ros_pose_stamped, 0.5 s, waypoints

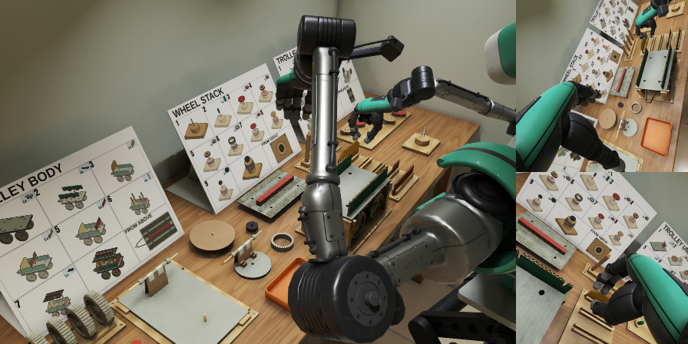R 527 -91 171, 11 2 -99, 95 28 12, 15, tips 15 32 124, 24 62 125, 6 62 125, -10 40 66, -21 39 59. L 321 311 414, 0 0 -100, -87 50 0, 96, tips 15 12 123, 21 -106 124, 4 -106 125, -13 -107 122, -28 -104 102. Base. Camera -204 829 812, 66 -51 -55, -61 -79 1
right_pose: {position: {x: 0.5266, y: -0.0910, z: 0.1709}, orientation: {x: 0.597, y: 0.800, z: 0.044, w: 0.038}}
right_gripper: {position: 0.0146}
right_thumb: {thumb_x: 0.0152, thumb_y: 0.0320, thumb_z: 0.1242}
right_index: {index_x: 0.0240, index_y: 0.0616, index_z: 0.1253}
right_middle: {middle_x: 0.0065, middle_y: 0.0617, middle_z: 0.1251}
right_ring: {ring_x: -0.0096, ring_y: 0.0401, ring_z: 0.0659}
right_little: {little_x: -0.0215, little_y: 0.0391, little_z: 0.0595}
left_pose: {position: {x: 0.3206, y: 0.3106, z: 0.4137}, orientation: {x: -0.500, y: 0.866, z: 0.000, w: 0.000}}
left_gripper: {position: 0.0960}
left_thumb: {thumb_x: 0.0151, thumb_y: 0.0120, thumb_z: 0.1231}
left_index: {index_x: 0.0211, index_y: -0.1057, index_z: 0.1242}
left_middle: {middle_x: 0.0040, middle_y: -0.1062, middle_z: 0.1253}
left_ring: {ring_x: -0.0125, ring_y: -0.1069, ring_z: 0.1216}
left_little: {little_x: -0.0281, little_y: -0.1044, little_z: 0.1022}
base: {forward: 0.0000, left: 0.0000, turn_left: 0.000}

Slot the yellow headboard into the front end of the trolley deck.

right_pose: {position: {x: 0.6225, y: -0.1611, z: 0.1224}, orientation: {x: 0.607, y: 0.792, z: 0.054, w: 0.040}}
right_gripper: {position: 0.0144}
right_thumb: {thumb_x: 0.0152, thumb_y: 0.0316, thumb_z: 0.1243}
right_index: {index_x: 0.0239, index_y: 0.0616, index_z: 0.1253}
right_ring: {ring_x: -0.0097, ring_y: 0.0400, ring_z: 0.0659}
right_little: {little_x: -0.0212, little_y: 0.0392, little_z: 0.0599}
left_pose: {position: {x: 0.3206, y: 0.3104, z: 0.4137}, orientation: {x: -0.500, y: 0.866, z: 0.000, w: 0.000}}
base: {forward: 0.0002, left: 0.0001, turn_left: 0.000}
